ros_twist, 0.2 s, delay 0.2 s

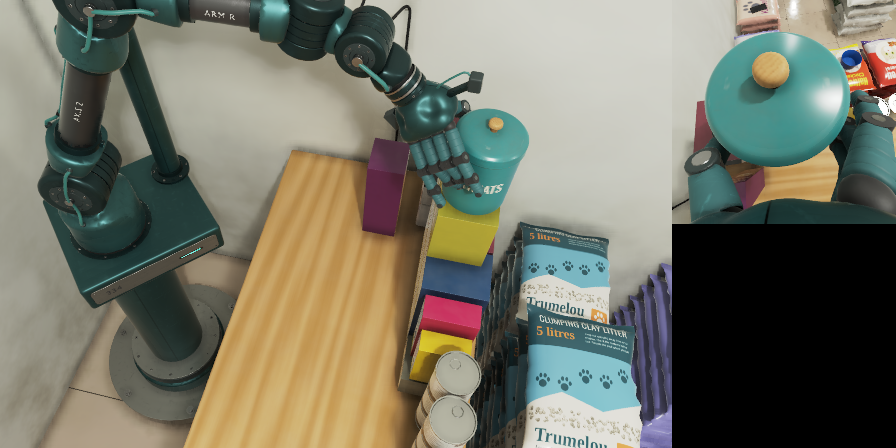R 489 540 483, 56 46 -69, 61 -79 -4, 92, tips 0 -59 145, 35 78 145, 12 53 147, -12 49 147, -35 82 144. Camera 875 46 1157, -47 30 -83, 53 85 1

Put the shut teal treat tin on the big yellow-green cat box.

twist: {linear: {x: 0.001, y: 0.001, z: -0.002}, angular: {x: 0.00, y: 0.00, z: 0.00}}
gripper: {position: 0.079}
thumb: {thumb_x: 0.000, thumb_y: -0.169, thumb_z: 0.009}
index: {index_x: 0.000, index_y: 0.000, index_z: 0.000}
middle: {middle_x: 0.000, middle_y: 0.138, middle_z: 0.011}
ring: {ring_x: 0.000, ring_y: 0.133, ring_z: 0.016}
little: {little_x: 0.000, little_y: 0.000, little_z: 0.000}
